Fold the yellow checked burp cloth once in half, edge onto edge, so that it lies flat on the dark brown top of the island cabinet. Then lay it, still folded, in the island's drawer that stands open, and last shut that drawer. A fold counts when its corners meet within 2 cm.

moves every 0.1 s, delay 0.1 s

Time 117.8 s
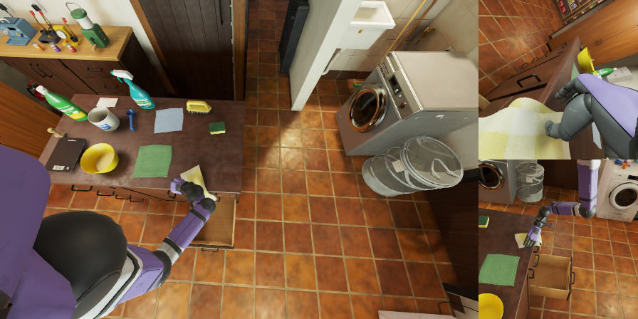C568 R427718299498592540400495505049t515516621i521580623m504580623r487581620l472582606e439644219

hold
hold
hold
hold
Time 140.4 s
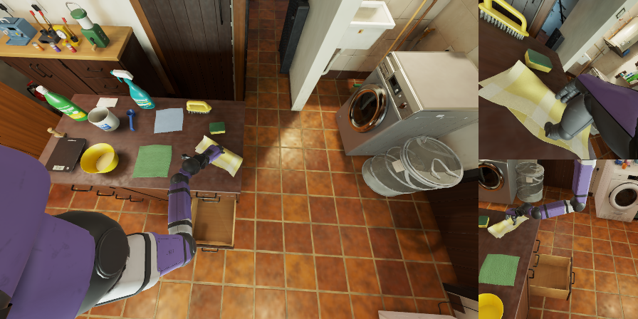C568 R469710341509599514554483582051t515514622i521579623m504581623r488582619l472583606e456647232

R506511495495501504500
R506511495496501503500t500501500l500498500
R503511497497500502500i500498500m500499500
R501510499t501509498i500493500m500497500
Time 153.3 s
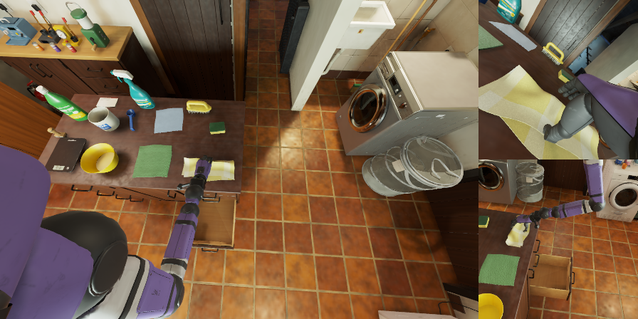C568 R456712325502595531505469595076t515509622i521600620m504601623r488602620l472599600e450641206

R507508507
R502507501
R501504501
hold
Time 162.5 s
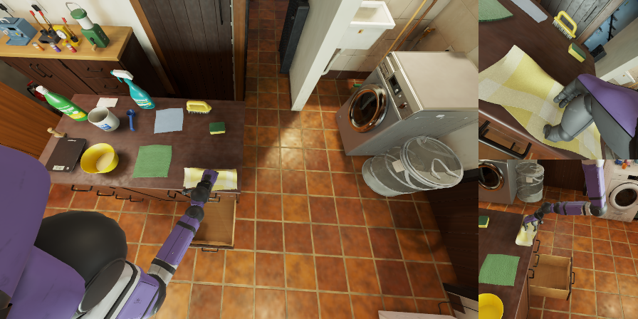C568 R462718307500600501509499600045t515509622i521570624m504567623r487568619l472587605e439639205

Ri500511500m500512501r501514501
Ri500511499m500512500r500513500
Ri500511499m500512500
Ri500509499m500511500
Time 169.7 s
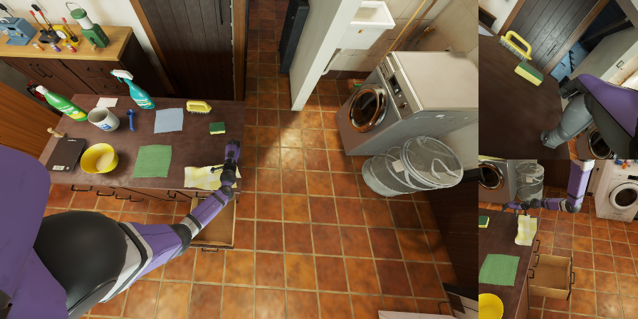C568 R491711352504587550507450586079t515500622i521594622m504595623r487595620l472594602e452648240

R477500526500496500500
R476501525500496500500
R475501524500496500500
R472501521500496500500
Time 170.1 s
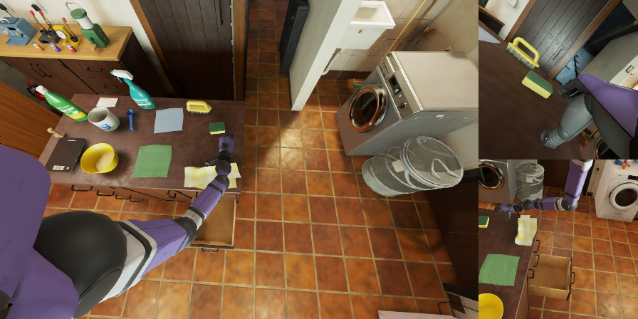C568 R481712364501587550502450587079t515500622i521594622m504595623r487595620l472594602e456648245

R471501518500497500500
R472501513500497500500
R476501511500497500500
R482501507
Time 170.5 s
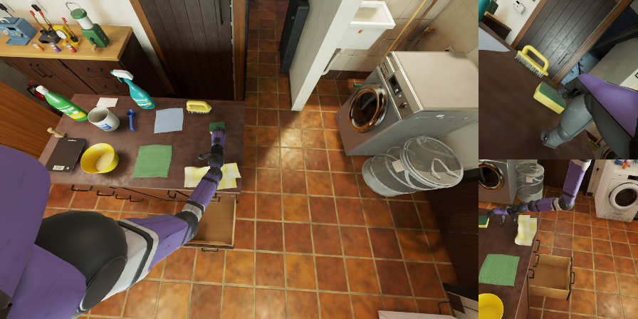C568 R468712372498587550498450587079t515500622i521594622m504595623r487595620l472594602e457648250

R487501505500498500500
R493501501
hold
hold
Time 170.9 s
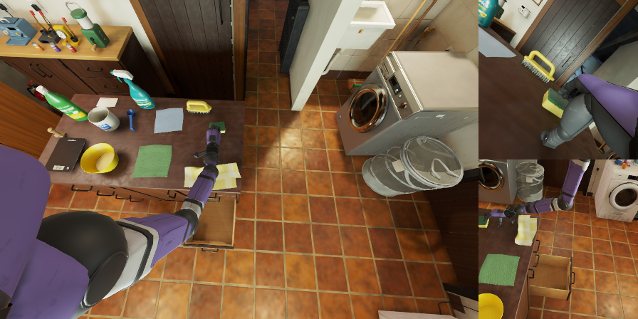C568 R463713374497587550496450587079t515500622i521594622m504595623r487595620l472594602e456647251

R501491497499501500500t500496500i500503499m500504500r500503500l500503499
R502482492498502500500t500495500i500505499m500505500r500505500l500504498
R506477482495504500500
R511477472493506500500
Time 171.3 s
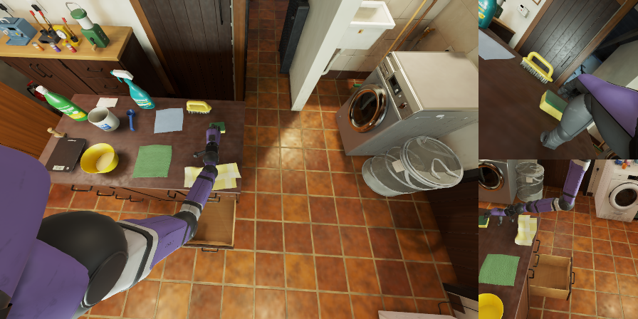C568 R464709372498587548497451587085t515498622i521597621m504598623r487598620l472597601e456648248

R516486462491506500500
R520498456490506501500
R522504454489507501500
R522505453489507501500
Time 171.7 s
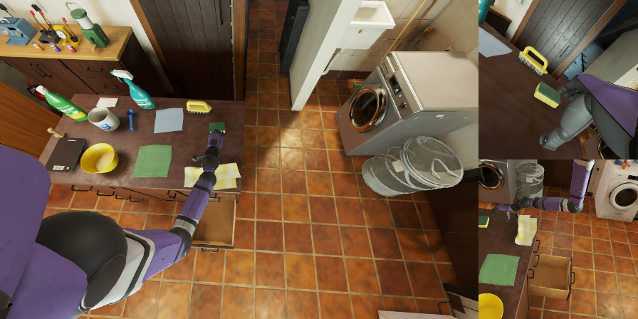C568 R470703357501593538505463593089t515496622i521599620m504600623r487600620l472598600e451648235

R522504453489507501500
R522504453489506501500
R522505453489506501500
R522505453490506501500
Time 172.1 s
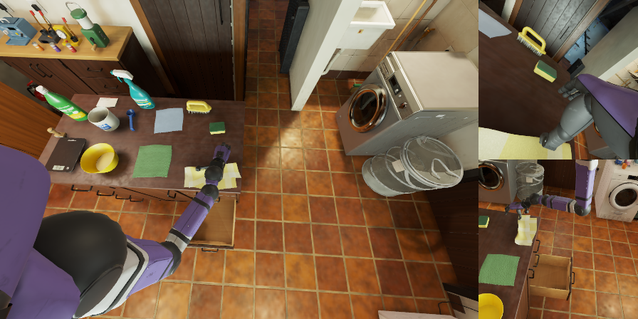C568 R480705337502597522515478596089t515495622i521599620m504600623r487600620l472598600e444646225

R520505455490506501500
R517506459491506501500
R512505468493505501500
R508504478495503501500
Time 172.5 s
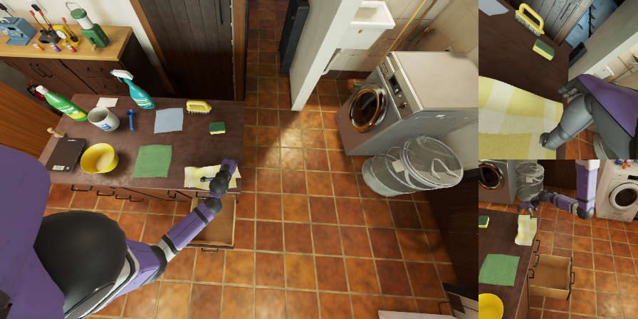C568 R488707317502600509524491597089t515495622i521599620m504600623r487600620l472598600e434644223

R504502490
hold
R500500499499500500500
R500500500
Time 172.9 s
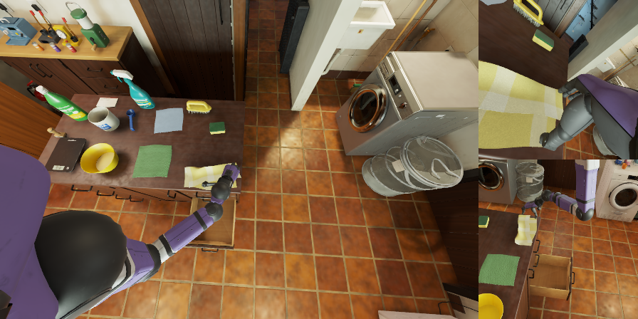C568 R490709311501600504526495596089t515495622i521599620m504600623r487600620l472598600e431643224

hold
hold
R500509501499499500500
R500518501499498501500
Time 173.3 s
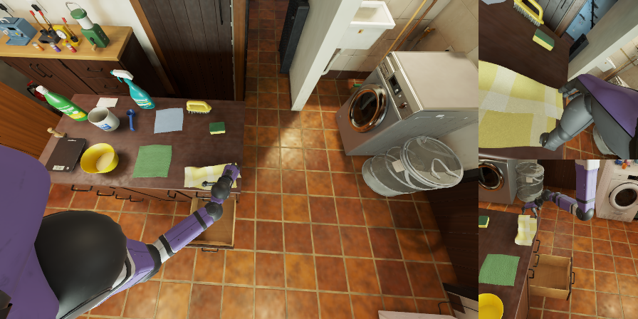C568 R490709311501600504526496596089t515495622i521599620m504600623r487600620l472598600e432644224

R500521502498498501500
R500519502498498500500
R500514502
R499509500
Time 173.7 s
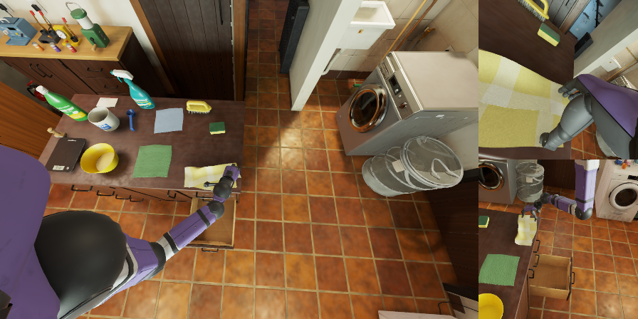C568 R490716312500600501523499597089t515495622i521599620m504600623r487600620l472598600e434644226

hold
hold
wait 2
Rm501501500
Rt501500500
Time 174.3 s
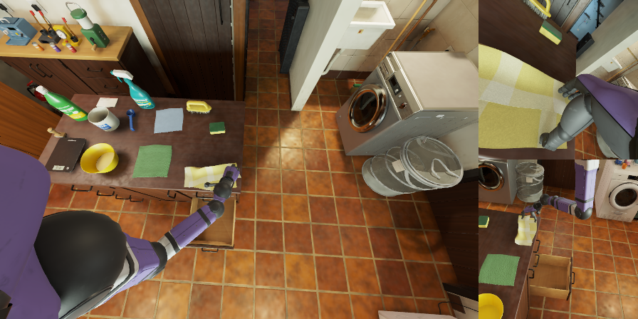C568 R490718312501600501523499597089t515495622i521599620m504600623r487600620l472598600e435645226

hold
hold
hold
Ri500491502m500490500r500495500
Rm499484500r500486502
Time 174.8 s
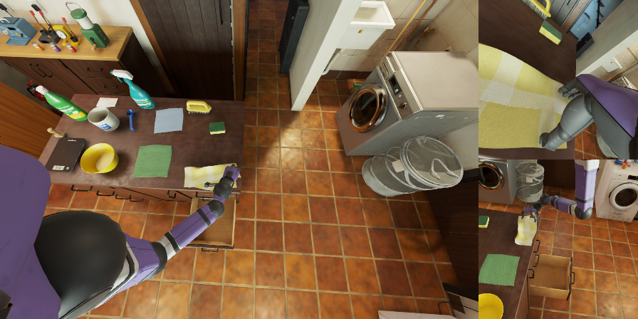C568 R490718312501600501523499597089t515495622i521599620m504600623r487600620l472598600e435645226

Rm499484500r500486502
R500502499m500486500r500488501
Rm500488500r500493499
R499502499m501489500r500495499
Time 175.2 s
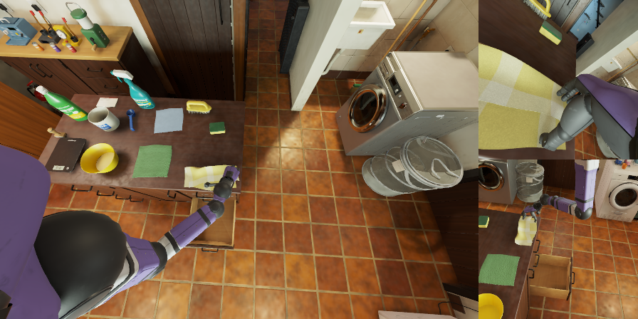C568 R490718312501600501523498597078t515495622i521590622m503586623r487586621l472598600e435645226

Rr500496499
Rr500496499
Rm500497500
hold
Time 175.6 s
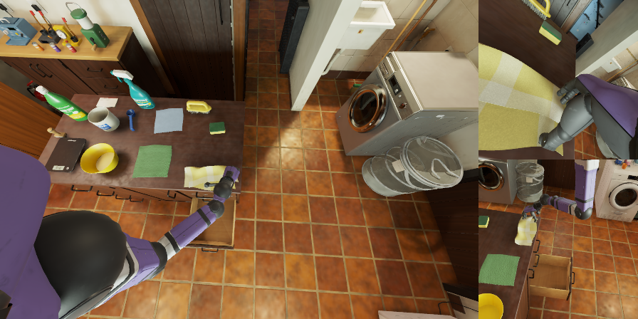C568 R490718312501600502523498597074t516495622i521590622m504578623r487579620l472598600e435645226

hold
R499496498503500500500t499506500i500505499m500521499r500516500l500497502
R499490499506500499500t499507500m500524499
R502485506510500498500t499505500m500519499r500514500
R505484514513500497500t500501500i500501500m500503500
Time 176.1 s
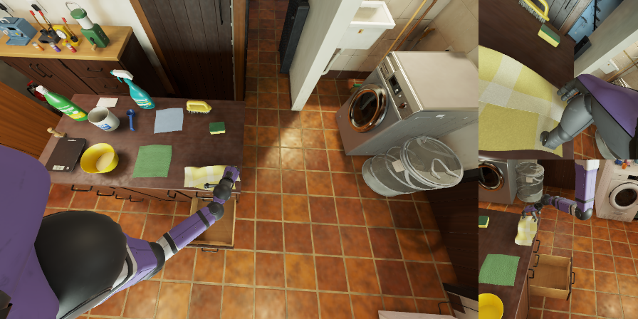C568 R490716312502600506523494597079t515499622i521594622m504593623r487590620l472596601e433644225

R508486521516500497500m500496500
R509489525516500496500
R511490526516500496500m500498500
R508493523515500497500
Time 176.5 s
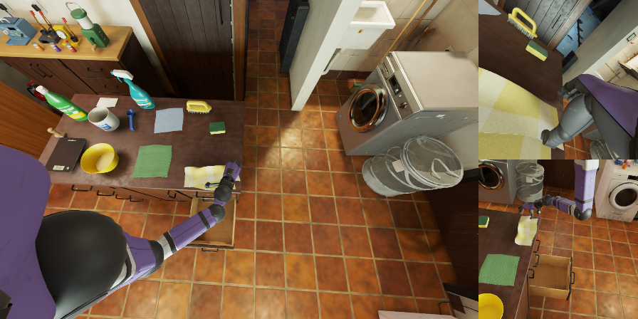C568 R493710321507596526522473594080t515500622i521595622m504596623r487595620l472595602e433644227

R505499518511500498500
R503505513507500498500
R501505507504500499500
hold
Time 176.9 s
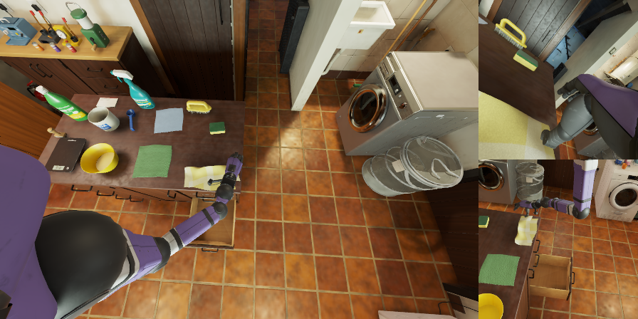C568 R495709329510590542521457588080t515500622i521595622m504595623r487595620l472595602e437645229

hold
hold
R499502503502500499500
R499504506504500499500
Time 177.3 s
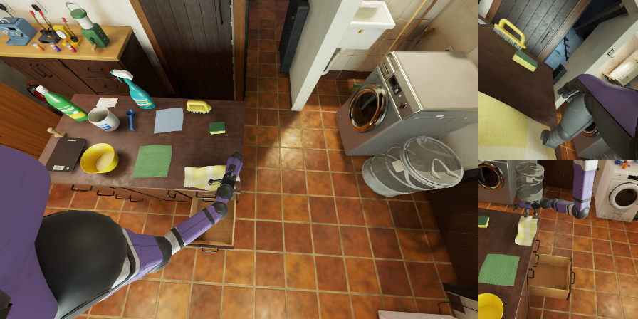C568 R495710330511589544520455587080t515500622i521595622m504595623r487595620l472595602e438646229

R498504507505500499500
R498504506504500499500
R498505503
R500505502501500500500
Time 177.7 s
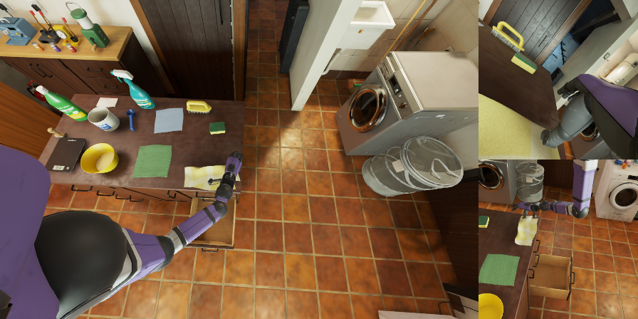C568 R495712333512587549520450584080t515500622i521595622m504595623r487595620l472595602e439646230

hold
R500502500
Rt500499500
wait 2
R501502504t500498500
R502502510501499500500
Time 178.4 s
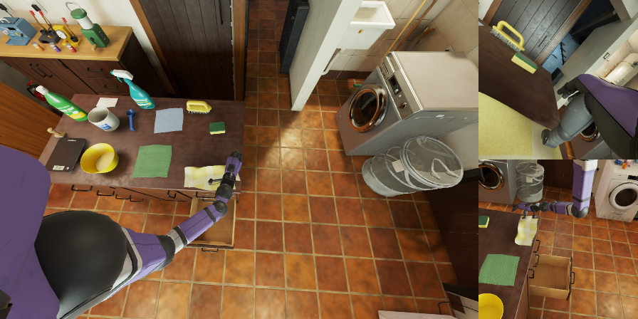C568 R495712333511587549520450584079t515501622i521595622m504595623r487595620l472595602e440646230

R502502517501497500500
R500502521500496500500
R497502526500495500500t501498500
R494502529501495500500
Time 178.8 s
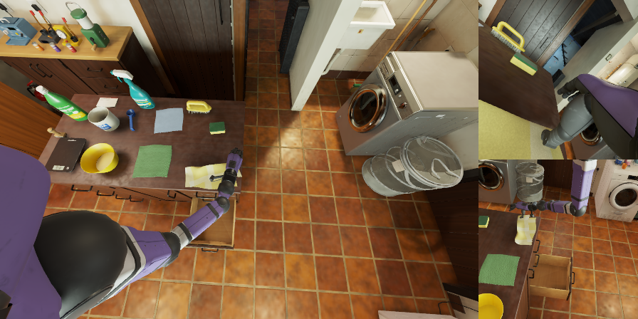C568 R495712340510587549516450585079t514500622i521595622m504595623r487595620l472595602e446647234

R492502530501495500500
R488502530500495500500
R485502529500495500500
R482502527501495500500
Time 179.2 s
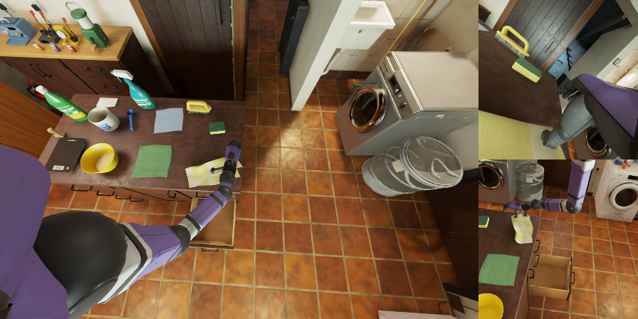C568 R492712351507587549511450586080t514500622i521595622m504595623r487595620l472595602e451648239

R480502525501495500500t502498501
R478502525501494500500
R476502523500494500500
R474503521500495501500t503498500
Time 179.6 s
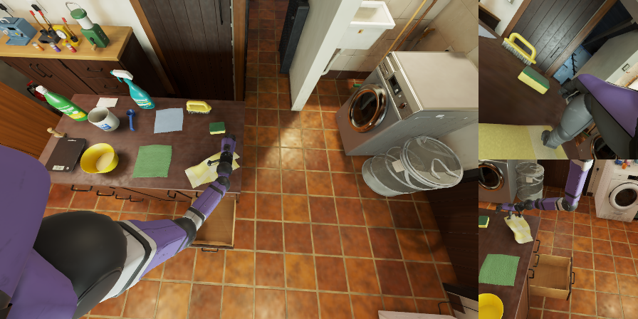C568 R483712364503587550503450586080t514500622i521595622m504595623r487595620l472595602e456648246

R472503518501495501500
R471503517501495500500t504499500
R471503514500495500500
R469502513500495501500t504498500
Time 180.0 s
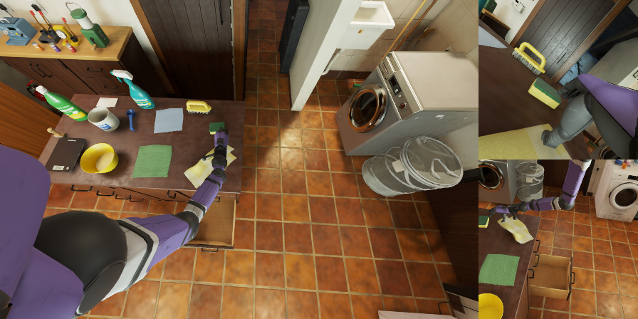C568 R472712371499587550497450587079t514500622i521595622m504595623r487595620l472595602e457647251

R468502509501495501500t504498500
R467502507501494500500
R467502505500494500500
R467502503500495500500t503497500
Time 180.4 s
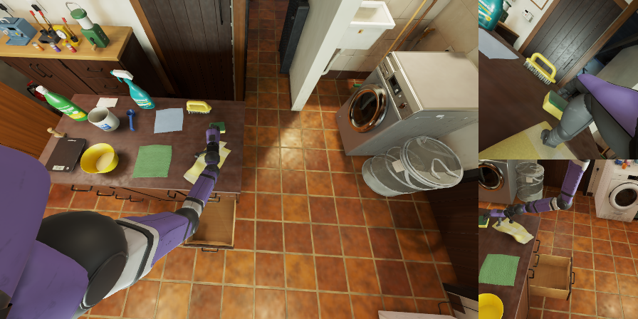C568 R461712375496586550491450586079t515501622i521595622m504595623r487595620l472595602e457647253

R470503500500496501500
R475503498500496501500
R481503498
R487503497500498500500t502496499
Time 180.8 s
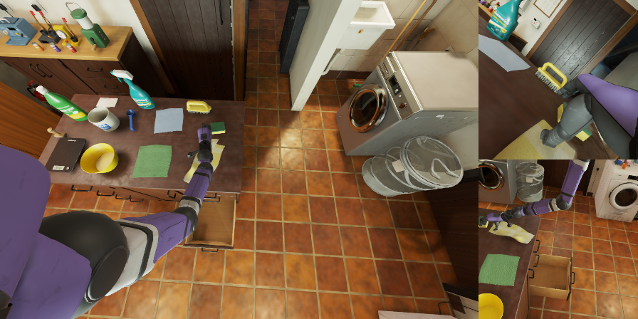C568 R448712376492587549485450585079t516501622i521595622m504595623r487595620l472595602e455647253

R493502497
R497502498
hold
hold
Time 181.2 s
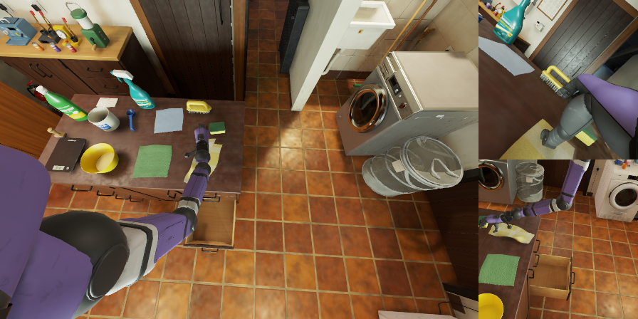C568 R446712375492587549484450585080t516500621i521595622m504595623r487595620l472595602e455647253

R501495500501501501500t501497500
R505488502502503501500
R516487508503506501500t500499500
R525492513503508500500t498502500
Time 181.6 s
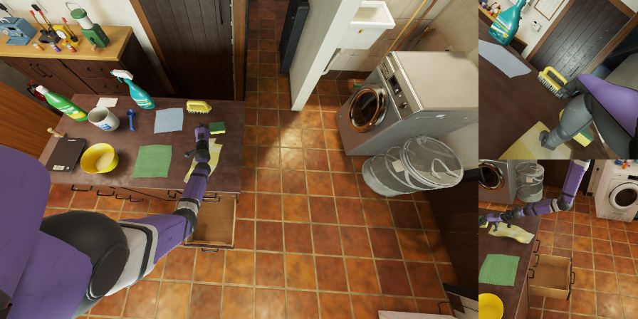C568 R448709376492586551487449585082t517498622i521595622m504595623r487595620l472595602e455647252

R532496516503508500500
R531499516502507500500
R524504513501505500500
R515507508501503500500
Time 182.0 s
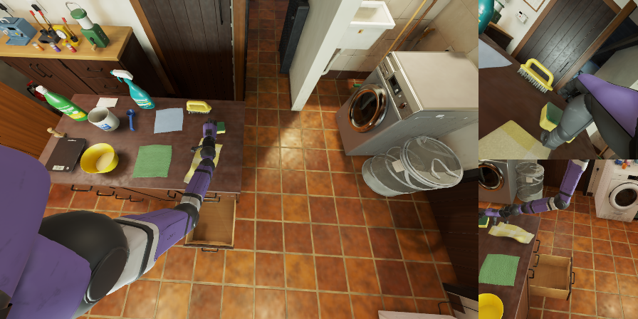C568 R460708383498584554496446584080t515500622i521595622m504595623r487595620l472595602e456647256

R507506503
hold
hold
hold
R502503500
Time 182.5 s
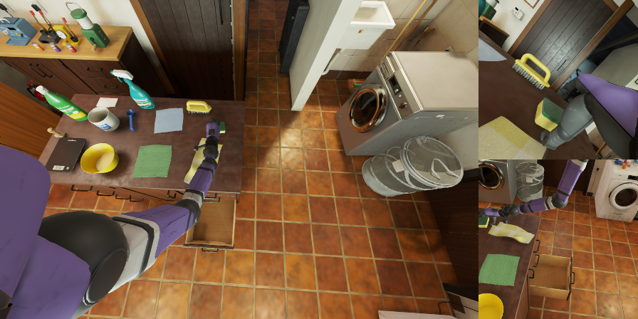C568 R463710384498583555497445583080t515500622i521595622m504595623r487595620l472595602e458646260

R504506501
R503507501
R501506501
R500504500
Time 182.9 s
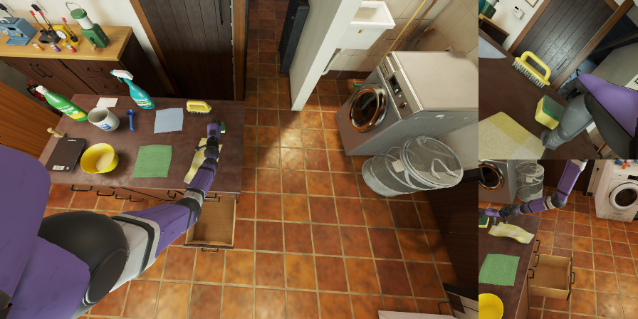C568 R464712384499584555497445583080t515500622i521595622m504595623r487595620l472595602e458646261

R500502500
Rt500500501
hold
hold
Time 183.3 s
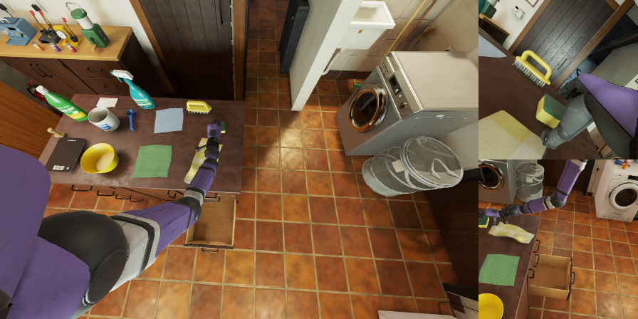C568 R464712384499584555497445584079t515501622i521595622m504595623r487595620l472595602e458646262

R501502499t500499500
R503502498
R506502497t499498500
R509501496
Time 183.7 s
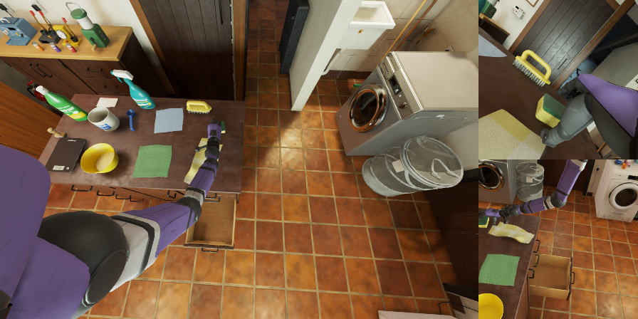C568 R465712384498584555497445584078t516502622i521595622m504595623r487595620l472595602e458646261

R512501495
R513501494t498496499
R513501494t497496499
R513501494t497495499
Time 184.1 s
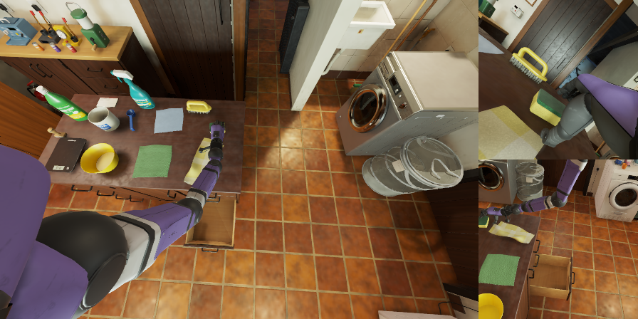C568 R470712382498584555497445584078t516502622i521595622m504595623r487595620l472595602e460646260

R512501495
R510501495
R507501496
R505502497t498496500
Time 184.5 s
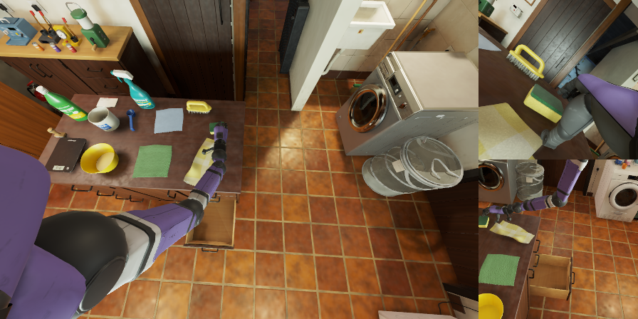C568 R474712380498584555497445583079t515501622i521595622m504595623r487595620l472595602e461646260

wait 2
R501502499t497495499
hold
R501501499
R501494498498498500500t496495499
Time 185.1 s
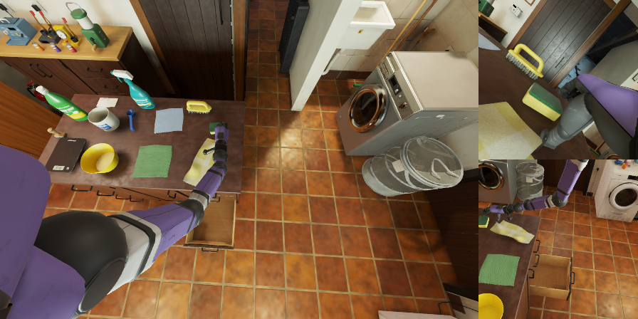C568 R475712380498584555497445584080t516500622i521595622m504595623r487595620l472595602e461646260

R502488497495495499500
R503485495493492498500t500500501
R504488492491489498500t502503501
R505494489490487497500
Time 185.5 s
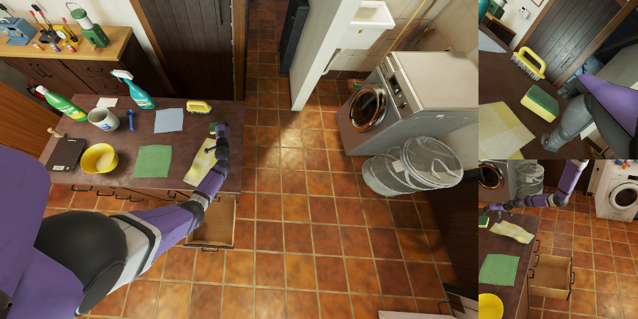C568 R475708377495589546487454588083t513497622i521595622m504595623r487595620l472595602e462646258

R506498489489487497500t502503500
R506502488489486497500
R506502488489486496500
R506503487489486496500
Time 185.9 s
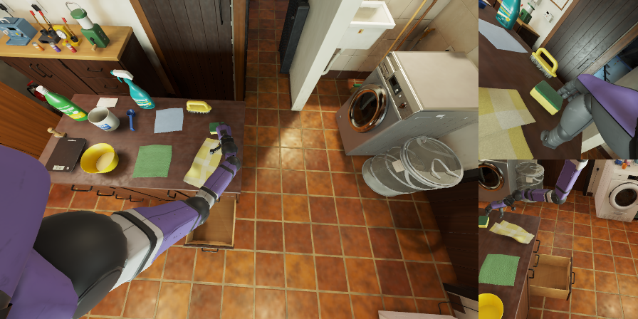C568 R477708373492594533470466589080t515500622i521595622m504595623r487595620l472595602e466645262

R505503487489486496500
R507503488489486496500
R505503488489486497500
R505505489490486497500
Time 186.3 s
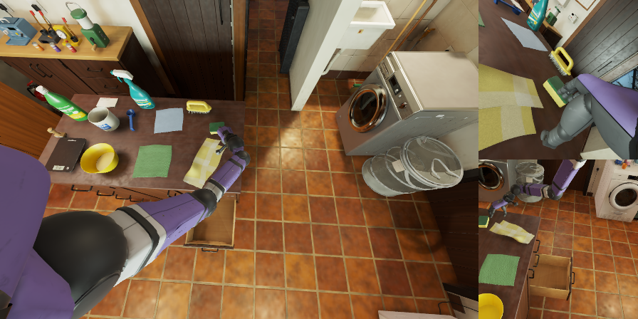C568 R480710366494599514449484584080t515500622i521595622m504595623r487595620l472595602e474641270

R504506490492487496500
R502506493495490497500
R501505495497493498500
R501503498498496499500
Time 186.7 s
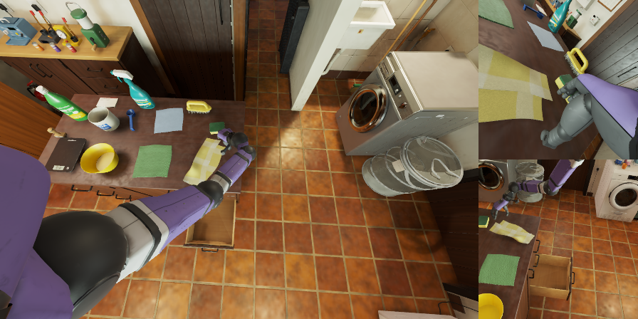C568 R481712362496600506437493577080t515500622i521595622m504595623r487595620l472595602e478639274

hold
hold
R499500500
Rt501507500i500507498m500501500r500505500
Rt502515501i500509497
